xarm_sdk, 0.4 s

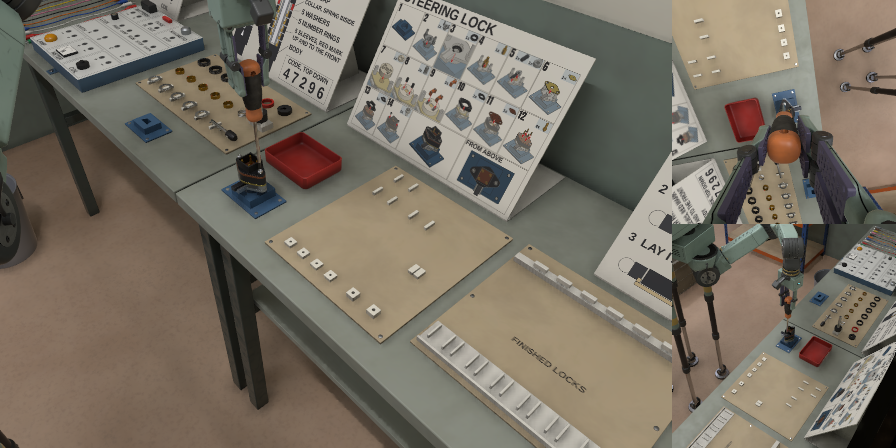R 662 -50 254, 0 0 -100, -95 32 0, 31. Base. Camera 154 -678 682, 55 49 -68, 66 -75 0
arm.set_servo_cartesian([662.0, -50.0, 254.2, -179.9, 0.0, -108.5])
arm.set_gripper_position(221)
base.move(0.0, 0.0, 0.0)

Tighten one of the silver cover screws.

arm.set_servo_cartesian([662.0, -49.8, 254.6, -179.9, 0.0, -54.0])
arm.set_gripper_position(156)
base.move(-0.1, 0.0, 0.0)
